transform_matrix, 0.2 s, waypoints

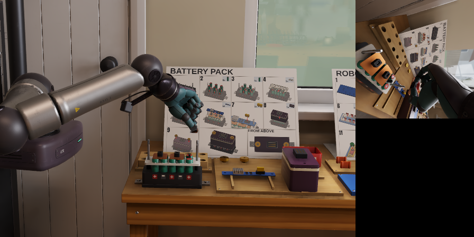R 511 22 140, 64 11 -76, -16 99 0, 6, tips 18 32 107, 18 60 108, 7 45 63, -10 43 56, -22 42 50. Base. Camera 734 -1326 475, -20 96 -22, 98 20 1
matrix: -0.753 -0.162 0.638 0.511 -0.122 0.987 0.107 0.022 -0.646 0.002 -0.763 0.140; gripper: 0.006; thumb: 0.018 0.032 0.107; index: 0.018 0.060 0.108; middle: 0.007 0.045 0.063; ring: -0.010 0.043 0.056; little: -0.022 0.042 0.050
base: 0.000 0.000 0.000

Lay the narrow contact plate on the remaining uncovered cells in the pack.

matrix: -0.757 -0.165 0.632 0.501 -0.124 0.986 0.108 0.013 -0.641 0.003 -0.767 0.103; gripper: 0.000; thumb: 0.018 0.040 0.103; index: 0.020 0.050 0.103; middle: 0.007 0.044 0.063; little: -0.022 0.042 0.051
